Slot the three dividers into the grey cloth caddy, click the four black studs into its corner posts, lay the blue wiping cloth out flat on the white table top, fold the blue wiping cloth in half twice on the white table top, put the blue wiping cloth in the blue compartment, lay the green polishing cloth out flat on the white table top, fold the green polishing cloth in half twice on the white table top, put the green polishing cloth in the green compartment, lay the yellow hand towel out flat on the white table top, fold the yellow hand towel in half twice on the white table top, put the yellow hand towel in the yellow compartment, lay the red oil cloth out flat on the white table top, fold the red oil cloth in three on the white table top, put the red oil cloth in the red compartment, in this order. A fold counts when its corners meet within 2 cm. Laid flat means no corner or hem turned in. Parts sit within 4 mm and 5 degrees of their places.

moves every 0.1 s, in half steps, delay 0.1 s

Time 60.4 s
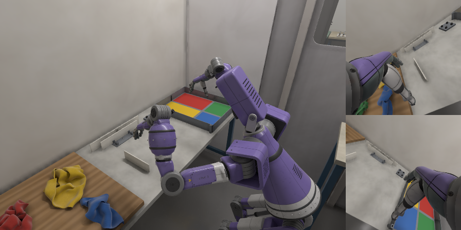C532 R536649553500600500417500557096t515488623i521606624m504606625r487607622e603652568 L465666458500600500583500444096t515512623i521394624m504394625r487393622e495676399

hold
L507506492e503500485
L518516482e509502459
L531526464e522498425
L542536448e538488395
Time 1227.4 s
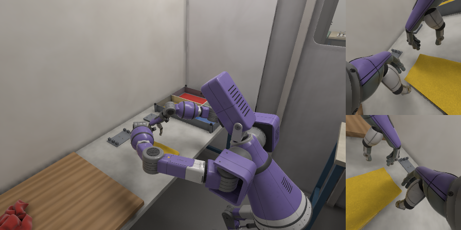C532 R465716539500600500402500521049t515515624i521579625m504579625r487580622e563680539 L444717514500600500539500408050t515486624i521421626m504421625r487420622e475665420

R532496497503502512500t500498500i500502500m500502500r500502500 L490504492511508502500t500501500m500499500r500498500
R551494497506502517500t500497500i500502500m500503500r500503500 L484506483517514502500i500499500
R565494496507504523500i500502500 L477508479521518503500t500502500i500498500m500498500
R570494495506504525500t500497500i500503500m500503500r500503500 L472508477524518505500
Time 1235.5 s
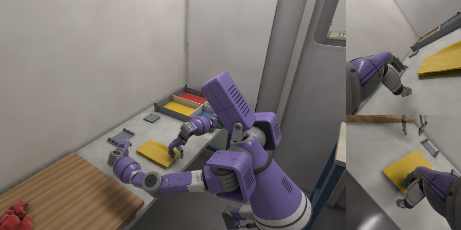C532 R501731498519598493408520535040t515519624i521575625m504574625r487575622e572694541 L426722502502585552496552415059t515490624i521416626m504416625r487415622e476690409

hold
R502500498
hold
R500500500
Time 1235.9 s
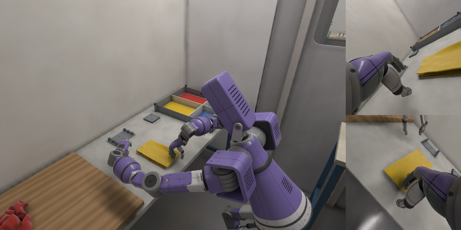C532 R502731497519598493408520535040t515519624i521575625m504574625r487575622e572694541 L426722502502585552496552415059t515490624i521416626m504416625r487415622e476690409

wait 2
R496496501
R494492499
R487488499
R483488498500502500500
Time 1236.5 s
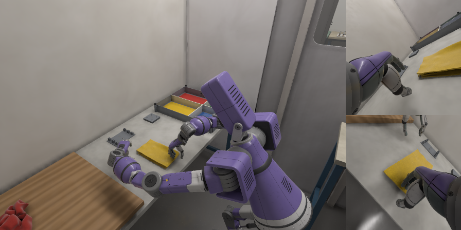C532 R501730497519598493408520535040t515519624i521575625m504574625r487575622e571694540 L426722502502585552496552415059t515490624i521416626m504416625r487415622e476690409

R476492495500508500500
R468498495500514500500
R466502495500518500500
R470504496500516502500
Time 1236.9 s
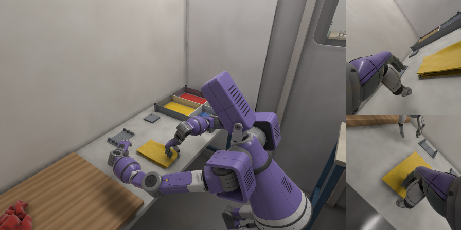C532 R495729496519598491411521541040t515519624i521575625m504574625r487575622e566693538 L426722502502585552496552415059t515490624i521416626m504416625r487415622e476690409

R481508498500508502500
R494512499
R500514498
R502512500
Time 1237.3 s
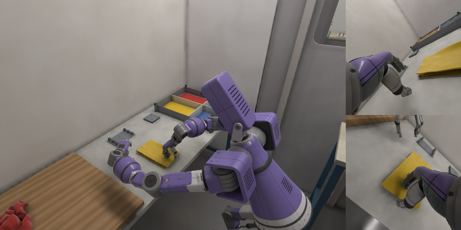C532 R492731495518598490414520546040t515519624i521575625m504574625r487575622e563694535 L426722502502585552496552415059t515490624i521416626m504416625r487415622e476690409

R502510502
R502508502
Ri500499500
hold
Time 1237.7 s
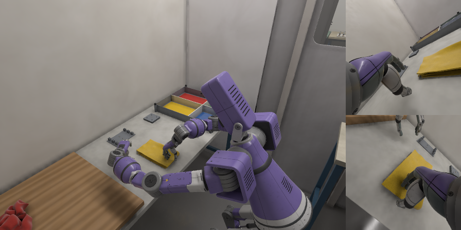C532 R492733495517598490414520546040t515519624i521575625m504574625r487575622e564695535 L426722502502585552496552415059t515490624i521416626m504416625r487415622e476690409

hold
B495500500
B483500500
B467500500
B456500500
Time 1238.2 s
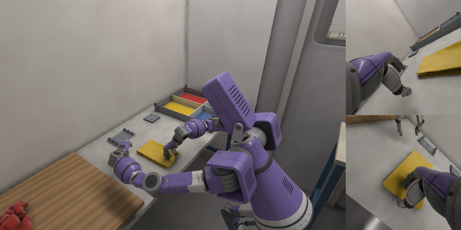C532 R494733494518598490414520546040t515519624i521574625m504574625r487575622e566695533 L427723501502586552497552414059t515490624i521416626m504416625r487415622e478690407

B453500500
B459500500
B472500500
hold
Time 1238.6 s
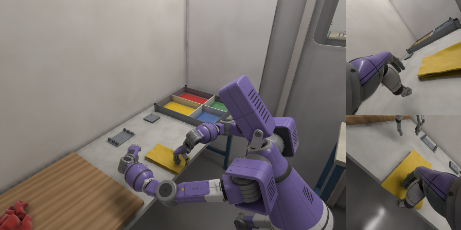C532 R510732482517598491414520546040t515519624i521574625m504574625r487575622e581695522 L444722488502585552496552415059t515490624i521416626m504416625r487415622e493690395

hold
hold
hold
Ri500502500
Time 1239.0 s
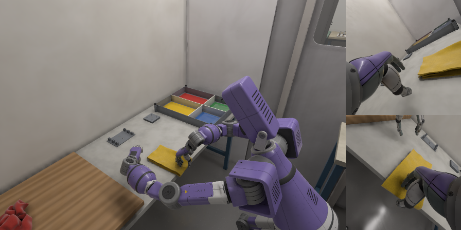C532 R511733481518598490414520546039t515519624i521573625m504574625r487574622e583695520 L445723487502586552496552415059t515490624i521416626m504416625r487415622e495690394

hold
hold
R500500500i500501501m500501501
R502500498
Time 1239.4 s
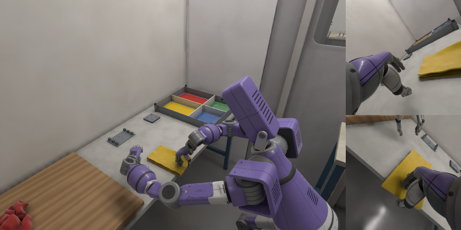C532 R512733481517598490414520546040t515519624i521574625m504574625r487574622e583695520 L445722487502585552496552415059t515490624i521416626m504416625r487415622e495690394

R505500495
R507500494
R509500496m499500500
R507502496
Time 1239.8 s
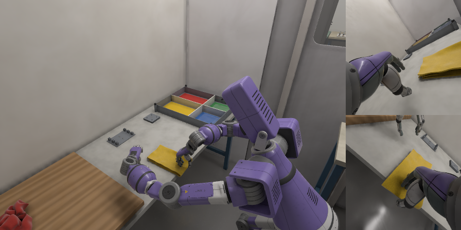C532 R513733480517598491414520546041t515519624i521575626m504575626r487574622e583695520 L445722487502585552496552415059t515490624i521416626m504416625r487415622e495690394

R505502497
R503502497i500500499m500500499
hold
hold
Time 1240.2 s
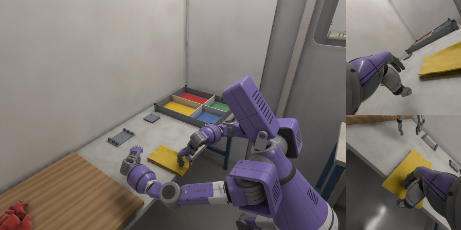C532 R514733479517598491414520546041t515519624i521575626m503575626r487574622e584695520 L445722487502585552496552415059t515490624i521416626m504416625r487415622e495690394

Rm500499500
hold
Rm501499500 Lt500501500i500499500m500499500
R502498498 L507496496496494499500
R502494498i500499500 L519492492491488498500t500502500i500498500m500498500r500498500
R500488500 L532488487487480499500
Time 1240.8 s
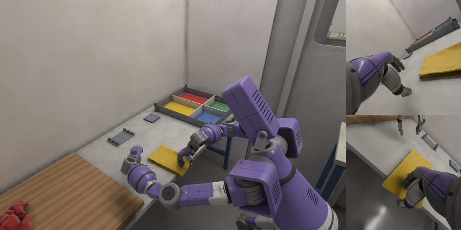C532 R514732479517598490414520546040t515519624i521575625m504574625r487574622e584695520 L446722487501587550499550413060t514491624i521415626m504415625r487415622e495690392

R498486500 L542484485483476498500t501503500i500498500m500498500r500498500
R498486502 L548482485483474496500
R498488502 L548482485483474496500t500503500i500498500m500498500r500498500
R500486502 L548482485483472496500e495432466
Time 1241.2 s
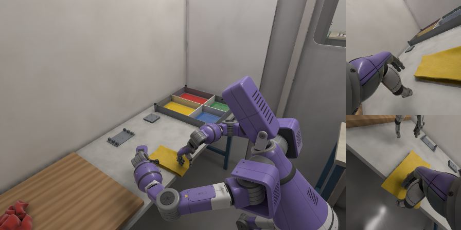C532 R514730479517598490414520546040t515519624i521574625m504574625r487574622e583694521 L455719483494592538516539409065t515494624i521413626m504413625r487413622e493683378

R502486500t500499500i500501500m500501500r500501500 L546482484483472496500t500502500i500497499m500497500r500497500
R502488500503500503500 L547486483487474495500
R505492503504498507500t500497500i500504500m500504500r500504500 L547492483491476498500t500502500i500497500m500497500r500497500
R513498505507496515500t500496500i500505500m500505500r500505500 L547500479503482503500t500502500
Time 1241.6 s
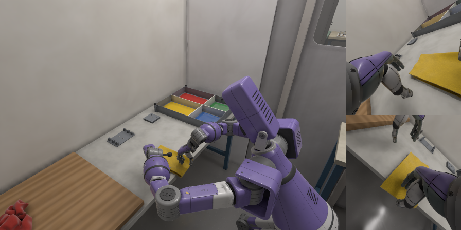C532 R514727479516598492413518546041t515518624i521575625m504575625r487575622e583693521 L465716479490596526535528411070t515495624i521410625m504410625r487410622e493672372

R522502505512496524500t500497500i500503500m500503500r500503500 L550504477512488508500t500502500
R524504507513494530500t500494500i500506500m500506500r500506500 L556508475516490509500t500502500i500499500m500498500r500499500
R525508509513492530500t500497500i500502500m500502500r500502500 L557510479519490510500t500503500i500498500m500498500r500498500e514530462
R523506509513492530500t500493500i500507500m500507500r500507500 L555510482519490510500m500498500
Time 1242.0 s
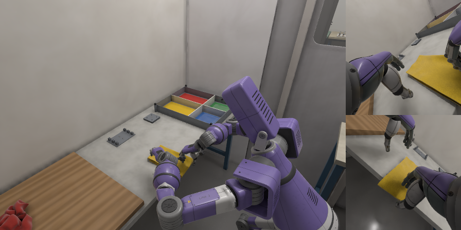C532 R518727481497600500410497543053t515513624i521581625m504581625r487581622e590695525 L477716474481592533542538418074t515498624i521408625m504408625r487408622e495676363

R522506507512494528500t500498500i500502500m500501500r500502500e549512518 L555510482519490510500t500502500i500498500m500498500r500497500
R523508509512494528500t500493500i500507500m500506500r500507500 L557512479519490510500t500502500i500498500m500498500
R523508509513494530500t500498500i500501500m500501500r500501500 L554510478517490511500t500503500i500498500m500497500r500497500
R522510507513494530500t500493500i500506500m500507500r500506500 L554512478517490511500i500498500
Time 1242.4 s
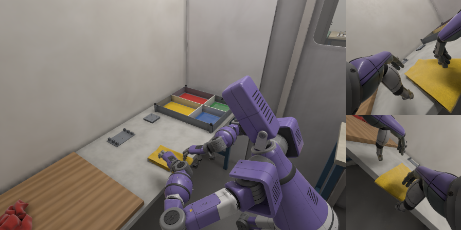C532 R522728484475596509411473537063t515508624i521586625m504586625r487587622e601699529 L489718470471585544544553428080t515501624i521406625m504406625r487405622e498683357

R518510506512494528500t500498500i500501500m500502500r500501500 L552512478519492510500t500502500i500498500m500498500
R516510507512496528500t500493500i500507500m500507500r500507500e548518504 L545516482519494510500
R515512505513496530500t500492500i500508500m500508500r500508500 L538522487517494513500
R511514504511498532500 L531528493517496513500e516540498
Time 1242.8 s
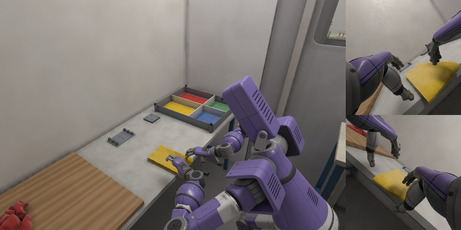C532 R525730485454587517418451530074t515502624i521591625m504591625r487592622e613703530 L499721466462576553544566438085t515503624i521403625m504403625r487403622e502692353

R509516504511500532500 L528530496520500514500
R509516502511500530500 L524532497520500514500
R509516502511500530500 L522532497520500514500
R507516505511500532500e524524487 L524532497520500514500
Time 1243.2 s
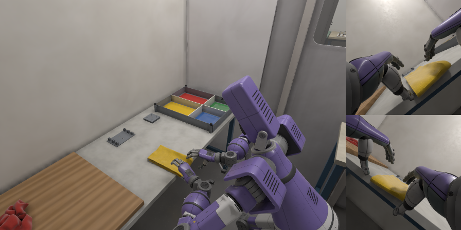C532 R527733486435572523432431524086t515496624i521597625m504597625r487597622e622709528 L505727465454563563537578449085t515503624i521403625m504403625r487403622e507701353

R505518503511500532500 L524532497518500515500
R502516502511500532500 L524534497520500514500e517536511
R500516500511500532500 L522534497520500514500
R498516500511500530500 L518530500520500514500
